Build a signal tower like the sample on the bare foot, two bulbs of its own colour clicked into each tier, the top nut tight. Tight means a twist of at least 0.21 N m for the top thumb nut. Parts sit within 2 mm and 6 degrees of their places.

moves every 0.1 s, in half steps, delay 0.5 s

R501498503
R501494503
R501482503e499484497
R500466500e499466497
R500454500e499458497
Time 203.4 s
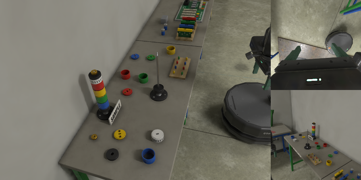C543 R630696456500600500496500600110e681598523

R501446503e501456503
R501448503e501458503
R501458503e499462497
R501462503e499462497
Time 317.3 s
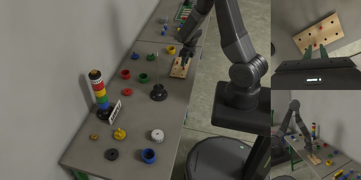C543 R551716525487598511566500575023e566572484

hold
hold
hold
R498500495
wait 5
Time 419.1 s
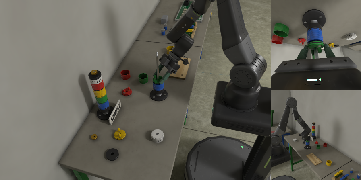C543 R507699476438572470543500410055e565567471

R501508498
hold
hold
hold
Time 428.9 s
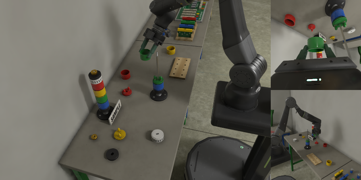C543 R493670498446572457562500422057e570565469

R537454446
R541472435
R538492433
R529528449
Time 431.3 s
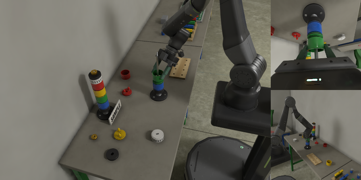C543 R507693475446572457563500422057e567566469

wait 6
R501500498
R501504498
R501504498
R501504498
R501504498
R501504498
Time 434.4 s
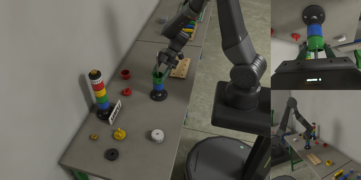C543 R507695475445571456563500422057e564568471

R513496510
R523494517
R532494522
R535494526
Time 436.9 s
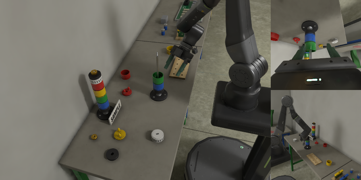C543 R528691477446572457562500422076e578562468

R487498414
R484502417
R472504420500502500500
R459506423500504500500
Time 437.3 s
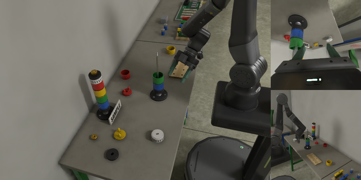C543 R528689459446572457562500422076e582559457

R449510428497506501500
R440514437497506501500
R433516445500506500500
R428518449500506500500
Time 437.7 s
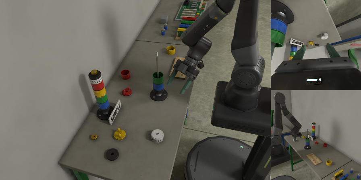C543 R524689441445572458562500421076e583558449

R426518455499506502500
R422518459499506502500
R420522468500506500500
R421526477500506500500
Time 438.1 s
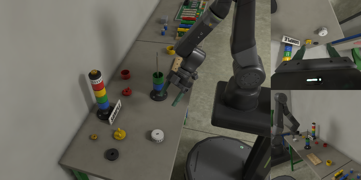C543 R511692426444572460558500419076e573560444

R419530480
R420532483499504502500
R422536488499506502500
R423538491
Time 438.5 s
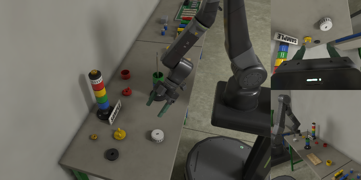C543 R494697417442572463554500416076e559565440

R423540491500504500500
R428542490500506500500
R437542490
R448540490499504502500
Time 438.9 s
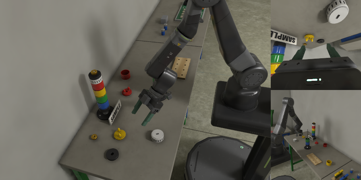C543 R477705413440572465551500414076e544573437

R465530496
R481518498
R493506501
hold
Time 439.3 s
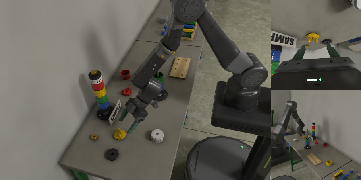C543 R460715410440572466549500413076e530584434

hold
hold
hold
hold
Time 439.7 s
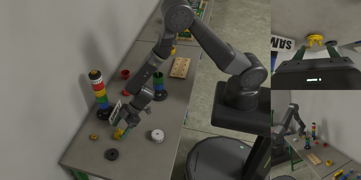C543 R455720410439572467547500412076e525589434

R503498503
hold
hold
hold
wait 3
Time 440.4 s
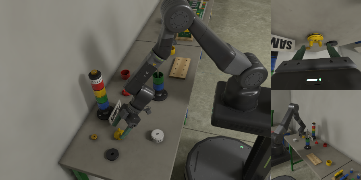C543 R455720410439572467547500412076e525589434

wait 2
R502500501500500500503
R502504501500500500496
R502510501
R502516501500502500494
R502516501
R503516499
R504512500
R504508502
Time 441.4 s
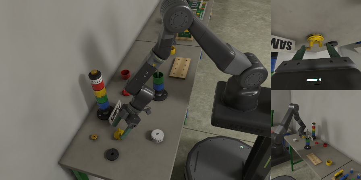C543 R455721410439572467547500412070e524590434

hold
R502498501499500502503
hold
R502498501500500500480
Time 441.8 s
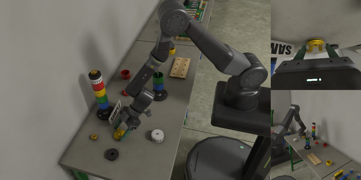C543 R455725410439572468547500412070e522593435

hold
hold
hold
hold
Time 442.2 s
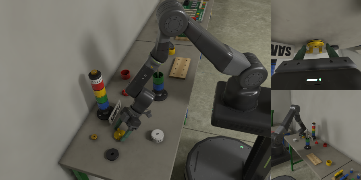C543 R455725410438572468547500411070e521593436

hold
R502498501500500500490
R502498501500500500490
R502498501500500500490
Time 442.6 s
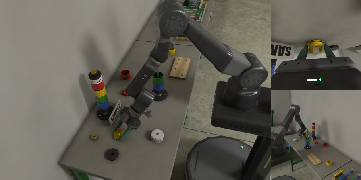C543 R455725410438572468547500412055e521593435

hold
hold
hold
hold
hold
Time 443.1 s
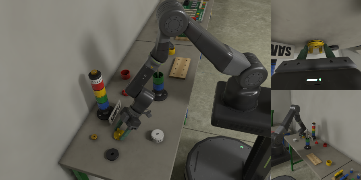C543 R455725410439572468547500412055e521593435

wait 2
R504486502
R504470502500498500500
R508450501500496500500
R513434499500494500500
R524420504500492500500
R534414513500488500500
R542416523500484500500
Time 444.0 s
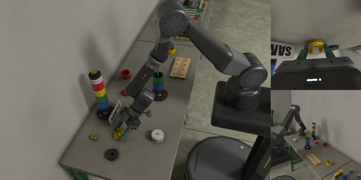C543 R455723410439572467547500412055e523591435

R547424531500482500500
R552430536500480500500
R556432537500480500500
R556432542500478500500
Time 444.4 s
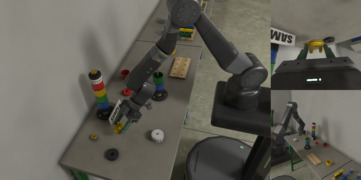C543 R459708411441572464552500415055e537578434

R554432545500478500500
R547430547500478500500
R540428544500476500500
R538426543500476500500
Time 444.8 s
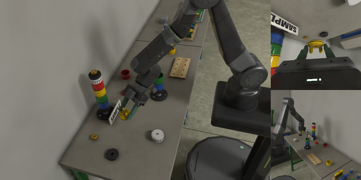C543 R469692417446572456564500423055e553568439

R537426545500478500500
R538428549500476500500
R538430553500476500500
R537436560500474500500
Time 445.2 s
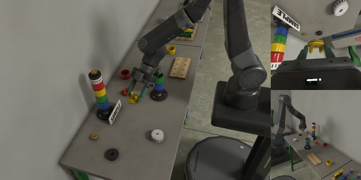C543 R480676427454572448575500434055e568561444

R538444564498472499500
R538456569497470501500
R540468574499470502500
R541478577500468500500
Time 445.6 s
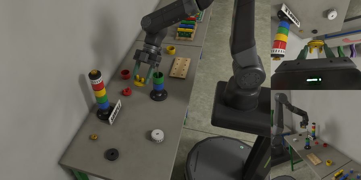C543 R488660438464572441586500449055e579558446

R540486578500468500500
R537492575498472499500
R532498566498478499500
R523506547499486502500
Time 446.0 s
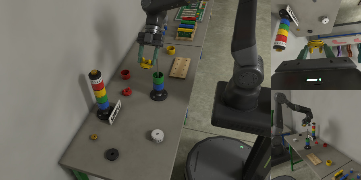C543 R498649455479572434595500470055e579558450

R514514528499492502500
R508516512
R504514502
R502510496
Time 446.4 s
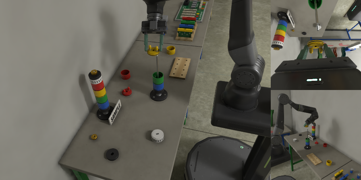C543 R506647469492572431599499488055e574561457

R501508498
hold
R503502499
hold
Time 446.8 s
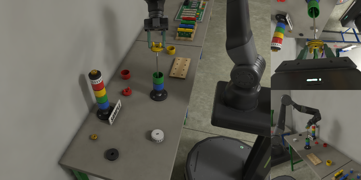C543 R508650475495572431600500493055e572562460

hold
hold
hold
hold
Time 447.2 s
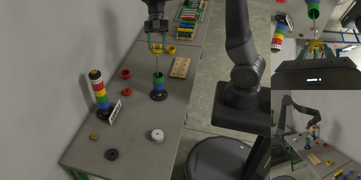C543 R508651475495572431600500493055e571562461

R502500496
hold
hold
hold
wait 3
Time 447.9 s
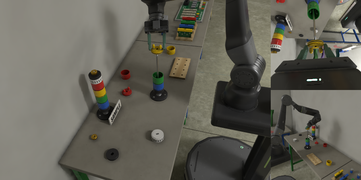C543 R508652475495572431600500493055e571562461

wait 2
R501500498
R501502498
R501504498
R503504499
R503504499
R503506499
hold
R501502498
hold
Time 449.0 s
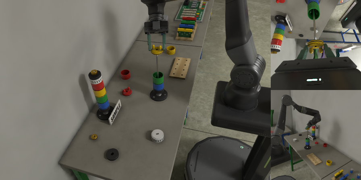C543 R508653475495572431600500493055e571562461

hold
R503500499
hold
hold
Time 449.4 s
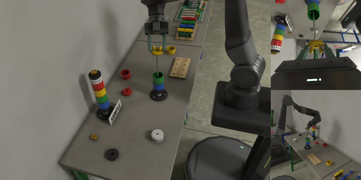C543 R508654475495572431600500493055e571563461

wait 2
R503502499
R503506499
R501510498
R501510498
R501510498
R503506499
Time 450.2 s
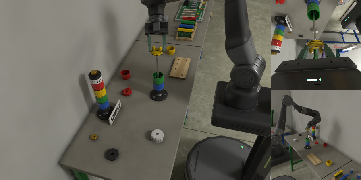C543 R508654475495572431600500493055e570563461

R503504499
hold
hold
hold
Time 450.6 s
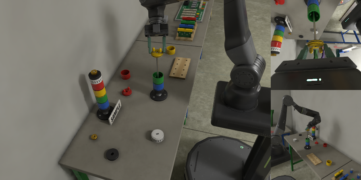C543 R508657475495572430600500493055e569563462

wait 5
R501500498
hold
R500502500
hold
R501502498
R502504496
R503504497
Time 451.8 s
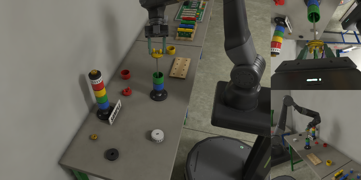C543 R508657475495572431600500493055e569563462

R503504499
R503506499
R503506499
R501502498
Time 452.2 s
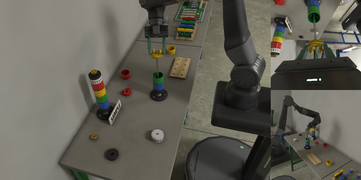C543 R508658475495572431600500493055e568564462

R501500498
hold
hold
R501504498
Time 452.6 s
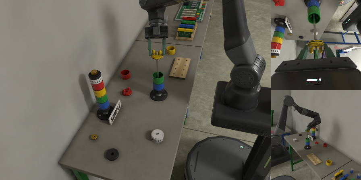C543 R508660475495572431600500493055e568564463

R501510498
R503518499
R503524499
R503530499
R501534498
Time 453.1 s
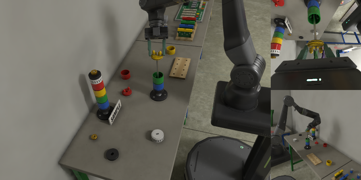C543 R508660475495572431600500493055e567564463

R501534498
R501532498
R501532498
R501532498
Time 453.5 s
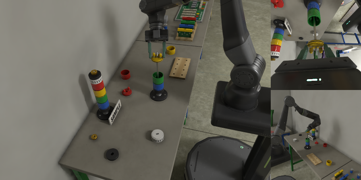C543 R508665475495572430600500493055e565565465

R501532498
R501532498
R501532498
R500534500
